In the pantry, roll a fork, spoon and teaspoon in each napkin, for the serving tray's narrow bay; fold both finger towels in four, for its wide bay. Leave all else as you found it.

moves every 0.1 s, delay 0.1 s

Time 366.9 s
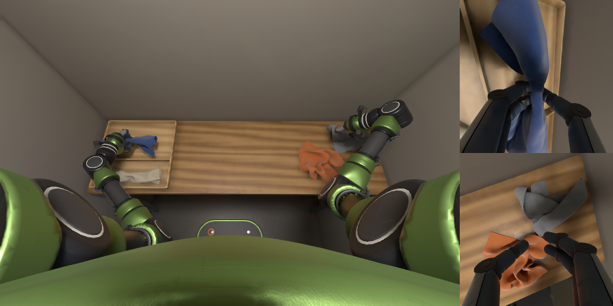C566 R631693358517598514595487473023t500479646i512519647m488519647e583645280 L385702357500581558513442581000t500509643i512496644m488497646e444654250 E500566

hold
hold
hold
hold
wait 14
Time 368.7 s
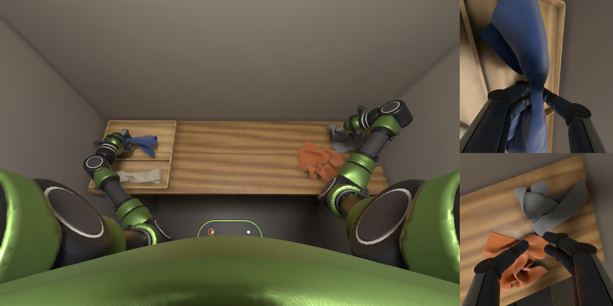C566 R631693358517598514595487473023t500479646i512519647m488519647e583645280 L385702357500581558513442581000t500509643i512496644m488497646e444654250 E500566

hold
hold
hold
hold
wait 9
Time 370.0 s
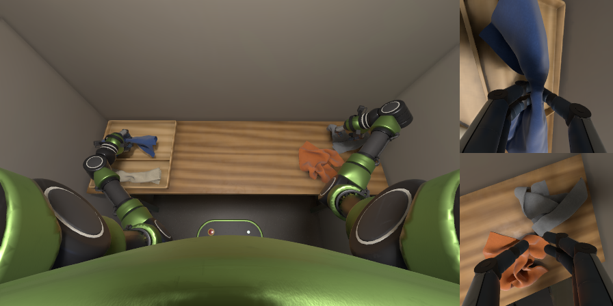C566 R631693358517598514595487473023t500479646i512519647m488519647e583645280 L385702357500581558513442581000t500509643i512496644m488497646e444654250 E500566

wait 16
L500500502
L500500505
L500501511
L500502514
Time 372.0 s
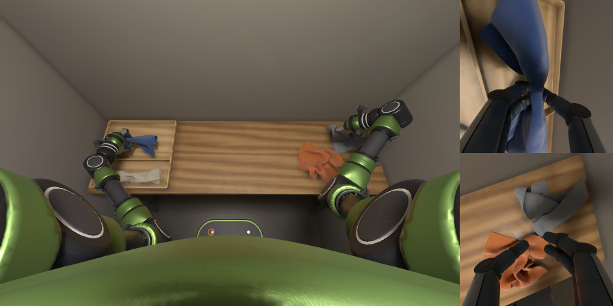C566 R631693358517598514595487473023t500479646i512519647m488519647e583645280 L385702358499581558513442581000t500509643i512496644m488497646e443654250 E500566

L500505516
L500507516
L500511510
L500514503
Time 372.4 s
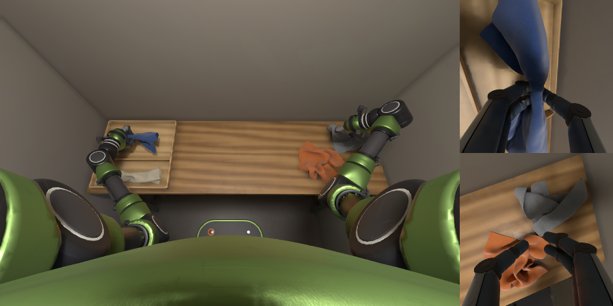C566 R631694358517598514595487473023t500479646i512519647m488519647e583645280 L385704363500581558513442581000t500509643i512496644m488497646e441654253 E500566

L500514495
L500512488
L500509483499500500500
L500507480
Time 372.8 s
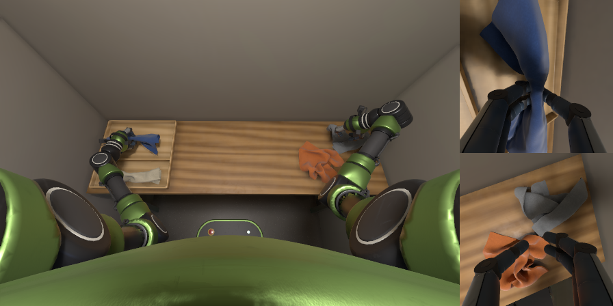C566 R631693358517598514595487473023t500479646i512519647m488519647e583645280 L386709362500581558513442581000t500509643i512496644m488497646e440654254 E500566

L500505479
L501504478498500500500
L501503478
L500503478498500500500
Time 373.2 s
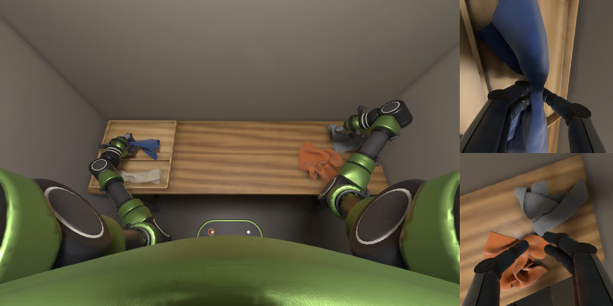C566 R631693358517598514595487473023t500479646i512519647m488519647e583645280 L386710356499582557513443582000t500509643i512496644m488497646e443654251 E500566

L500504478
L499503479498500500500
L500504479497500500500
L500504479497500500500
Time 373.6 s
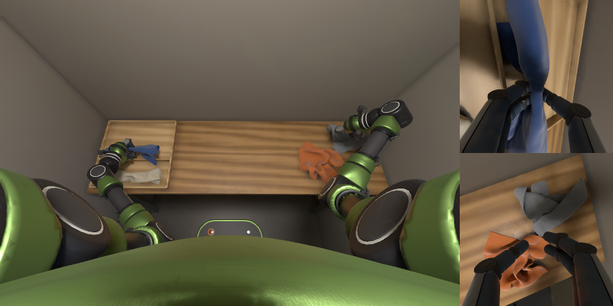C566 R631693358517598514595487473023t500479646i512519647m488519647e583645280 L386712350500583555513445583000t500509643i512496644m488497646e445654248 E500566

L499503478497500500500
L499502478497500500500
L500502477497500500500
L500501478497500500500
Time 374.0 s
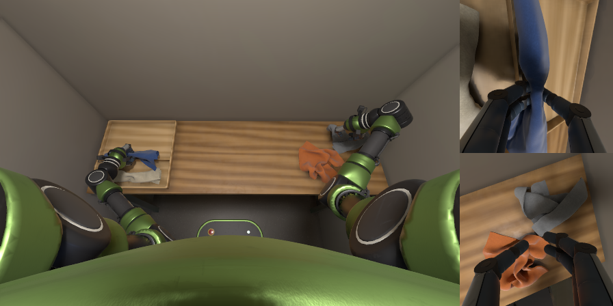C566 R631694358517598514595487473023t500479646i512519647m488519647e583645280 L386713343500585553513448584000t500509643i512496644m488497646e448654246 E500566

L500500481497500500500
L500500485
L500500491498500500500
hold
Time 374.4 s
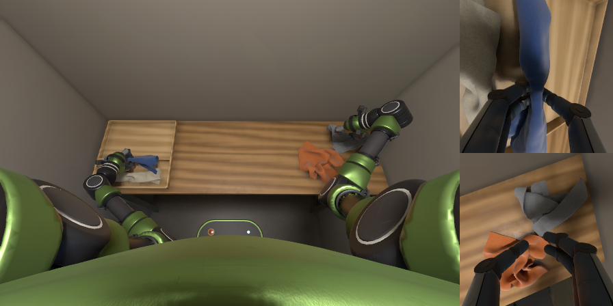C566 R631693358517598514595487473023t500479646i512519647m488519647e583645280 L386713338500587550513450586000t500509643i512496644m488497646e451654244 E500566

hold
hold
hold
hold
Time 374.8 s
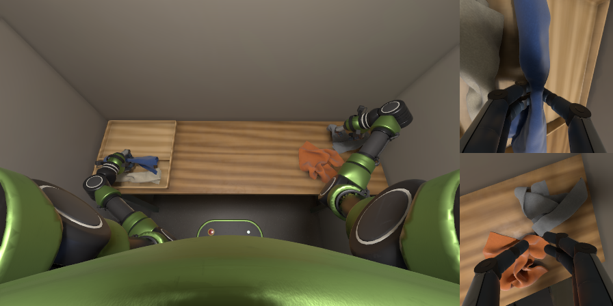C566 R631694358517598514595487473023t500479646i512519647m488519647e583645280 L386714337500587549513451586000t500509643i512496644m488497646e451654244 E500566

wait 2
L499499500500498499500
L499499502500496499500
L498498505501493499500
L499498507501491499500
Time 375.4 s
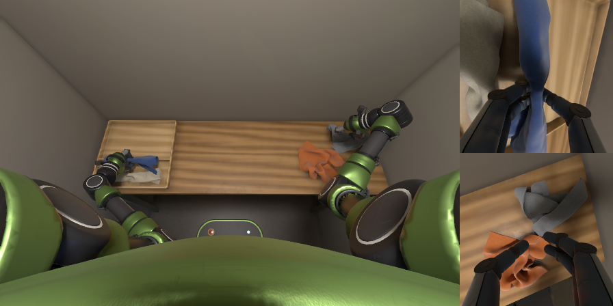C566 R631693358517598514595487473023t500479646i512519647m488519647e583645280 L386713337499587549511451586000t500509643i512496644m488497646e451654244 E500566

L498498509501489499500
L499498509500488498500
L499498509500488498500
L499497509500488499500
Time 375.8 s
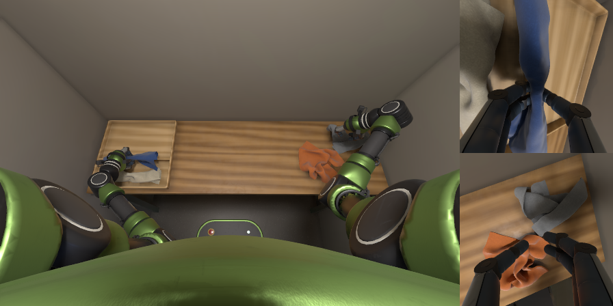C566 R631694358517598514595487473023t500479646i512519647m488519647e583645280 L385713340495587549501450587000t500509643i512496644m488497646e452654243 E500566

L498498509501488500500
L497498509501488500500
L497499509501488501500
L497499509501488502500
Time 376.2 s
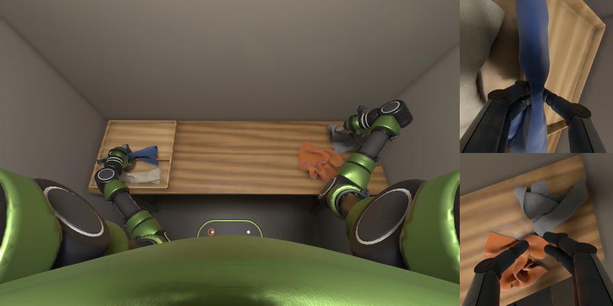C566 R631694358517598514595487473023t500479646i512519647m488519647e583645280 L384713343490587549489450586000t500509643i512496644m488497646e452654242 E500566

L497500509501487502500
L497500509501487502500
L497500509501488502500
L497499509501488503500
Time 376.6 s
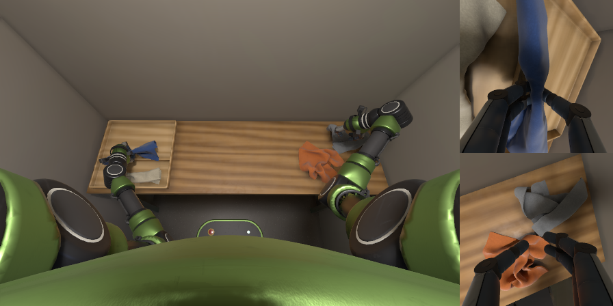C566 R631694358517598514595487473023t500479646i512519647m488519647e583645280 L383713346482586547478450584000t500509643i512496644m488497646e452654241 E500566

L497500507501490505500
L498501506501492507500
L499502504500494509500
L500503502499497510500
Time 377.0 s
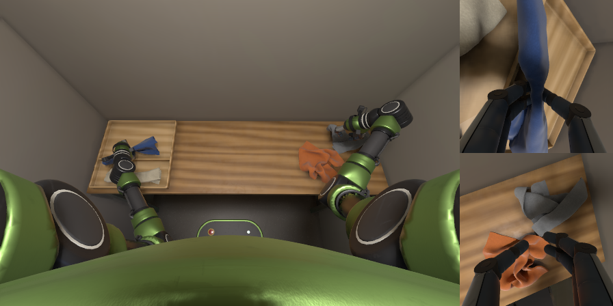C566 R631694358517598514595487473023t500479646i512519647m488519647e583645280 L382713349473585545471448580000t500509643i512496644m488497646e451654241 E500566

L501504499499501510500
L501504496499504509500
L501504492499507505500
L502502491499509503500
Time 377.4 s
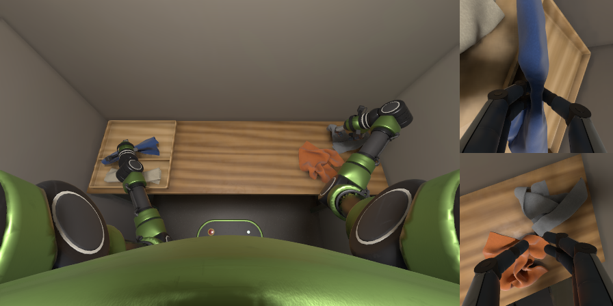C566 R631694358517598514595487473023t500479646i512519647m488519647e583645280 L382714349464582544476446581000t500509643i512496644m488497646e451654240 E500566

L502500490500511501500
L502498490501512501500
L502498489501513500500
L503498489501513500500
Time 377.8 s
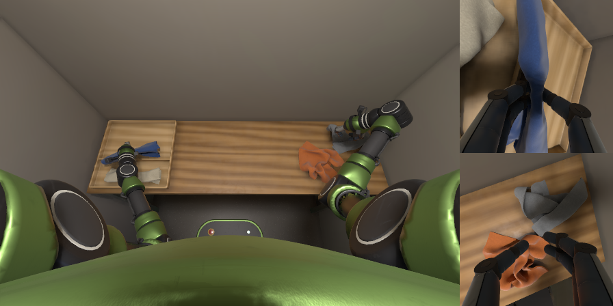C566 R631694358517598514595487473023t500479646i512519647m488519647e583645280 L383715347466582547485446583000t500509643i512496644m488497646e452654238 E500566

L503498489500513500500
L502499489500512500500
L501499488499512500500
L501500488499512500500
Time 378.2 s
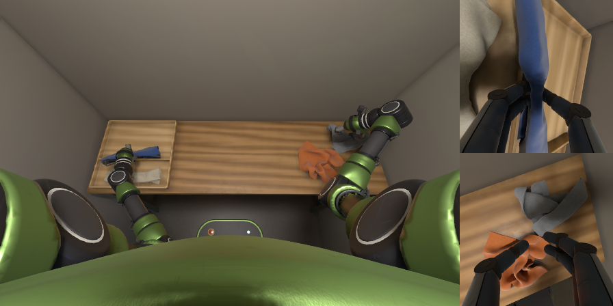C566 R631694358517598514595487473023t500479646i512519647m488519647e583645280 L384715344473581551497446584000t500509643i512496644m488497646e454654238 E500566

L501500487498512499500
L501500487498512499500
L500500486498512499500
L500500486499512500500
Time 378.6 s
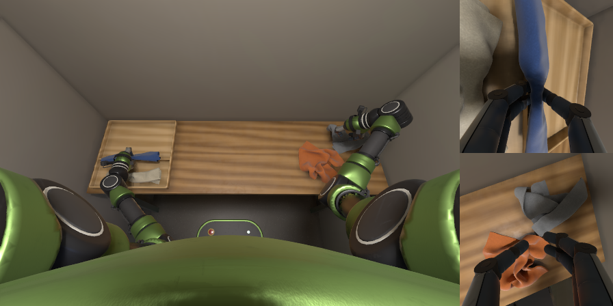C566 R631694358517598514595487473023t500479646i512519647m488519647e583645280 L385715340480582553508447585000t500509643i512496644m488497646e455654239 E500566

L500500488499511500500
L500500491499508500500
L500500494499505500500
hold
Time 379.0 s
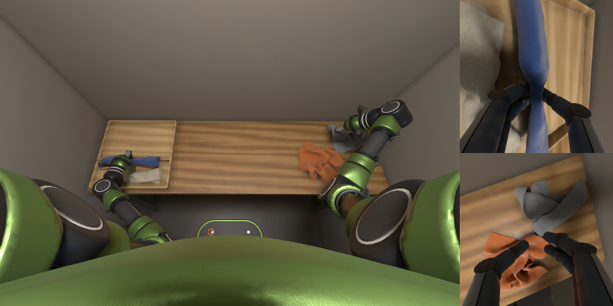C566 R631694358517598514595487473023t500479646i512519647m488519647e583645280 L385715337487583554518448584000t500509643i512496644m488497646e455654241 E500566

hold
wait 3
L500500498
L500501496499500499500
L500502495498500499500
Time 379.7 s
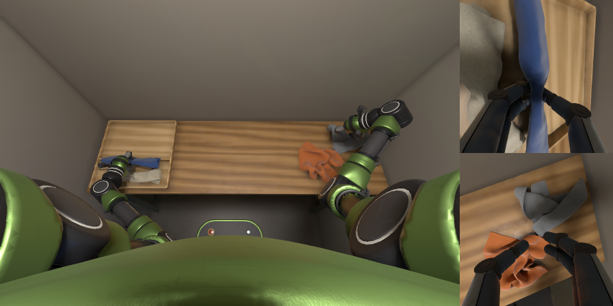C566 R631694358517598514595487473023t500479646i512519647m488519647e583645280 L385715336488583554520449584000t500509643i512496644m488497646e455654241 E500566

L500503493
L499503493497500499500
L500504493497499499500
L500504494495499499500
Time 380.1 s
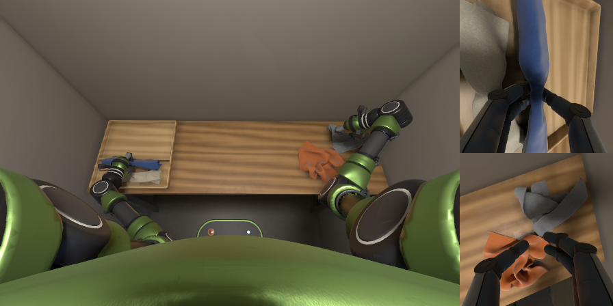C566 R631694358517598514595487473023t500479646i512519647m488519647e583645280 L386716334489585552519450585000t500509643i512496644m488497646e455654241 E500566

L500505494495499499500
L500505495494499498500
L499506497492498498500
L499506498491498498500
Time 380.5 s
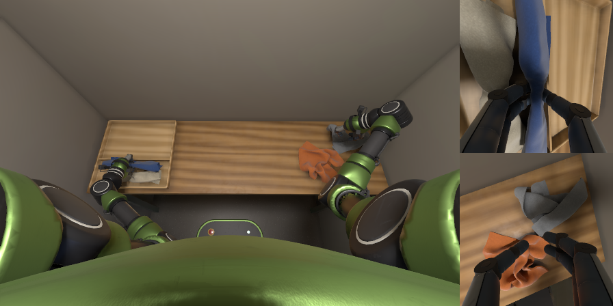C566 R631694358517598514595487473023t500479646i512519647m488519647e583645280 L386718333489587548518455587000t500509643i512496644m488497646e455654241 E500566

L499506499490498498500
L500505499490498498500
L500504499492498498500
L500502499495499499500
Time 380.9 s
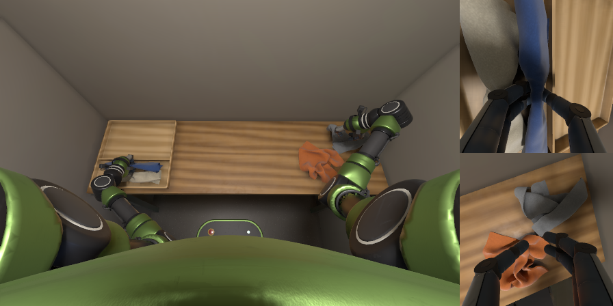C566 R631694358517598514595487473023t500479646i512519647m488519647e583645280 L386720332491592538515463592000t500509643i512496644m488497646e453654242 E500566

hold
hold
hold
hold
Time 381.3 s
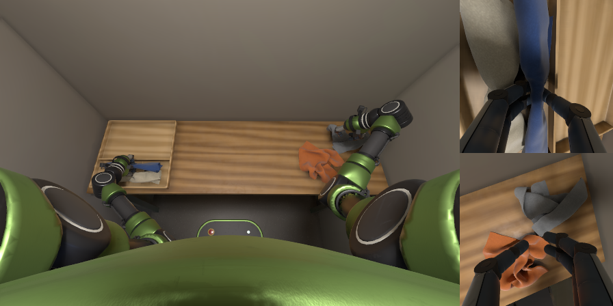C566 R631693358517598514595487473023t500479646i512519647m488519647e583645280 L386721332491594534514467594000t500509643i512496644m488497646e452654242 E500566

hold
hold
L500500499
hold
hold
L500500498
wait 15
L499500499499500500500t500488494i500507496m500511494
Lt500500499i500496500m500498499
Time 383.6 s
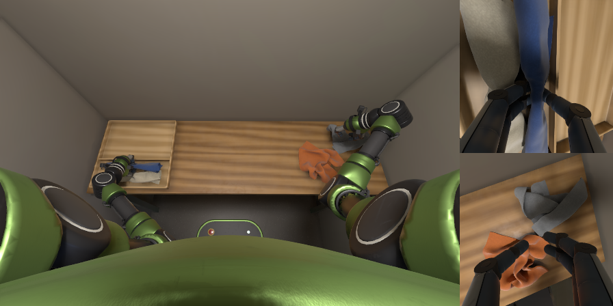C566 R631694358517598514595487473023t500479646i512519647m488519647e583645280 L386721332491594534514468594000t500509643i512496644m488497646e452654242 E500566

L499501499498500499500t500512502i500484502m500484501
L500501499498500499500t500516502i500481502m500480501
L500501499497500499500t500517503i500481502m500480501
L500502499497500499500t500509501i500486501m500486500
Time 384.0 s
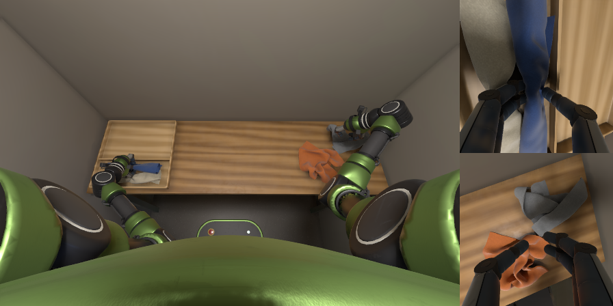C566 R631694358517598514595487473023t500479646i512519647m488519647e583645280 L386722332492594532513469594021t500520645i512481646m488483646e452654243 E500566

L499501498497500499500t500503500i500491500m500491500
Li500497500
L499500499i500503500
Li500505500
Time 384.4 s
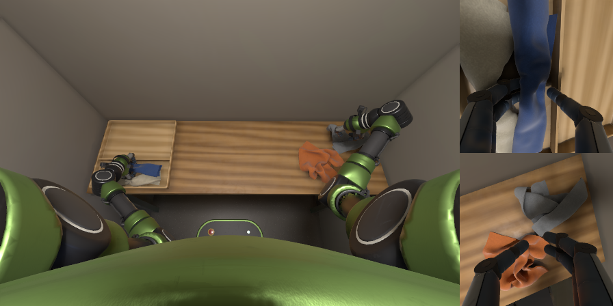C566 R631694358517598514595487473023t500479646i512519647m488519647e583645280 L386722332492595529513472595037t500525645i512471647m488473646e451654243 E500566

Lm500499500
Li500503500m500500501
Lm500501501
Lm500502501
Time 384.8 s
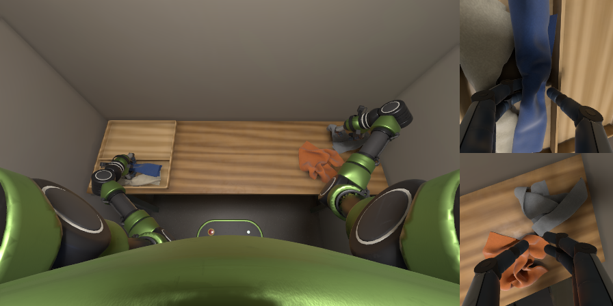C566 R631694358517598514595487473023t500479646i512519647m488519647e583645280 L386722332493595529513472595034t500525645i512475647m488473646e451654243 E500566

Lm500502500
Lm500502500
hold
Lm500501500
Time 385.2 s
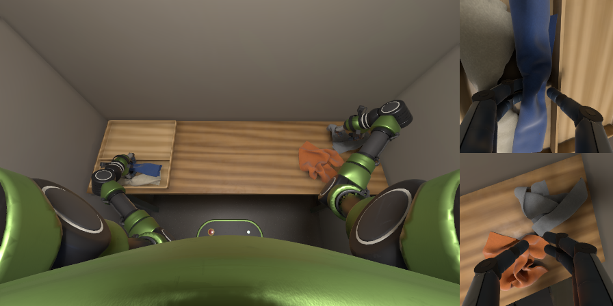C566 R631694358517598514595487473023t500479646i512519647m488519647e583645280 L386722332493595529513472595033t500525645i512476647m488475647e451654243 E500566

Lm500501500
hold
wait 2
R497500499500503501500t500501500i500499500 L500498498499500499500
R494501500500506502500t500505498i500497499m500497499 L500497498499500498500
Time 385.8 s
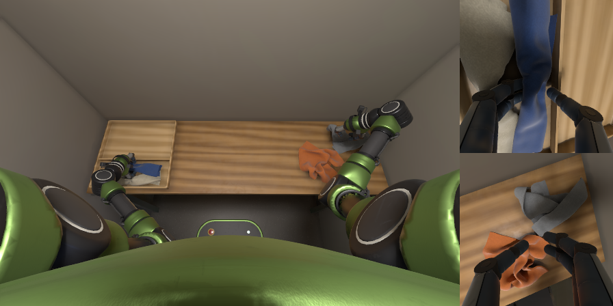C566 R631693358517598514595487473023t500479646i512519647m488519647e583645280 L386722332493595529513472595032t500525645i512476647m488476647e451654243 E500566

R490503500500510504500t500501500i500499500m500499500 L500495498
R487505501500513505500t500503499i500498499m500497499 L499493498499500498500
R486506500499515506500t500499501i500500501m500500501 L499489498499500497500
R485506501499517506500 L499484497498501496500
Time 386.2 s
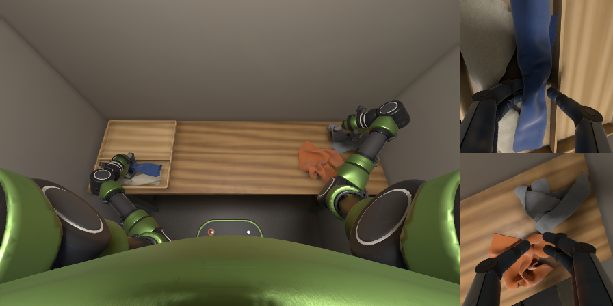C566 R629694359515598512593490465019t500482645i512518646m488518646e582645279 L386721331494596528513473595032t500525645i512476647m488476647e451654243 E500566

R485506501499517506500 L499484497498501495500
R485506501499517506500 L500484497498501496500
R484507501500517506500 L502482498
R484507501500517507500 L507478498499501498500
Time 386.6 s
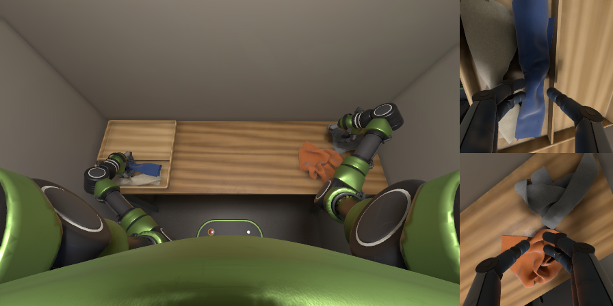C566 R624697359510599508586495448020t500481646i512518647m488518647e580646278 L386716331499597526512474596032t500525645i512476647m488476647e450654244 E500566

R485507501500517507500 L518473499501503495500
R486507501500517507500 L530471500502506490500
R486507501499517506500 L539472502503508485500
R486508501499517505500 L544475503504510482500
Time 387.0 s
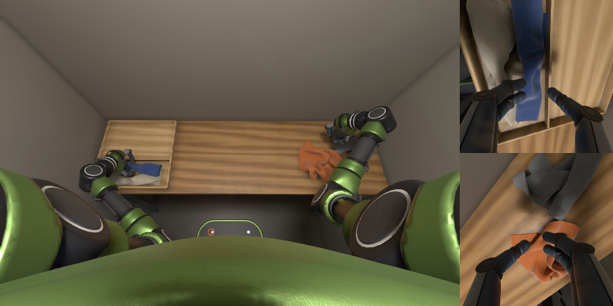C566 R619699360504600506575501433020t500481646i512518647m488518647e578647276 L390709331504596526513473595032t500525645i512476647m488476647e451654243 E500566

R485509501499517504500 L547479503504511480500
R485510502499517502500 L548482502505512480500
R484510501499518501500 L549486501504512480500
R484511501499518501500 L550490500504511480500
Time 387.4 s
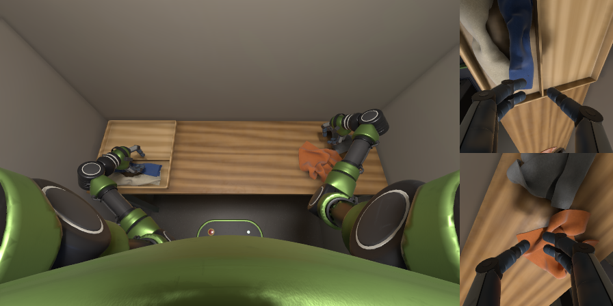C566 R614702361500600505561503421020t500481646i512518647m488518647e575649274 L405702332525592529518467593032t500525645i512476647m488476647e452654242 E500566

R484511501499518501500 L552492500504511480500
R484511501499518501500 L554494499505510481500
R484511501499518500500 L554495499505510481500
R484511502499518500500 L553495499505510481500
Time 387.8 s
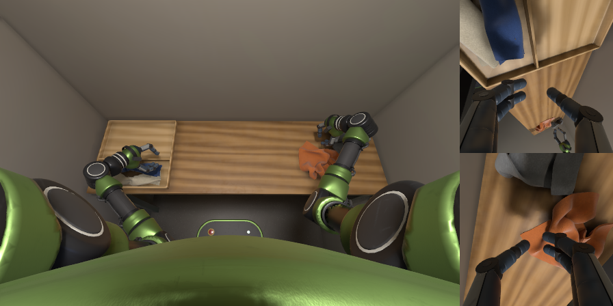C566 R610706361500600503544503410020t500481646i512518647m488518647e571650271 L422699332547584528521459588032t500525645i512476647m488476647e453654240 E500566

R484512501499518500500 L552495498504511481500
R484513502499518500500 L551494498504511481500
R485516501499518500500 L552494499504510481500
R486519501499517500500 L551494500504510482500
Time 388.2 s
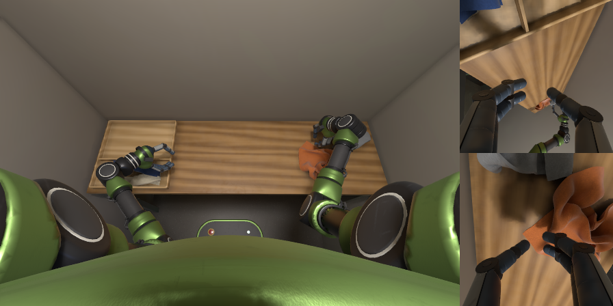C566 R605710362500600501526501403020t500481646i512518647m488518647e568651269 L439697332566571525522450584032t500525645i512476647m488476647e454654238 E500566

R490520500499515500500 L545495500504509484500
R494519500500512500500 L536496500503507487500
R497513499 L523498499502504491500
hold
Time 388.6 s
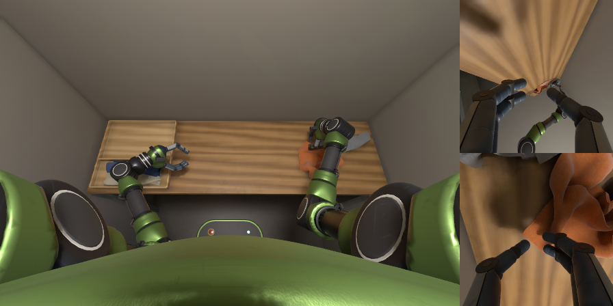C566 R601716362500600500509500400020t500481646i512518647m488518647e566652268 L454695332579558520521443580032t500525645i512476647m488476647e453653237 E500566

R499502499
hold
hold
hold
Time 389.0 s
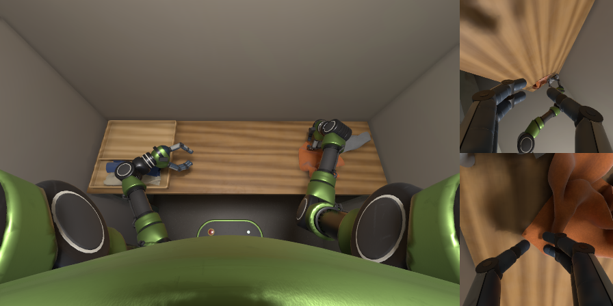C566 R601718362500600500506500400020t500481646i512518647m488518647e565652267 L457695332582554520519442579032t500525645i512476647m488476647e453653237 E500566

R500501499
R500504499
R499508499
R499511499
R499513500
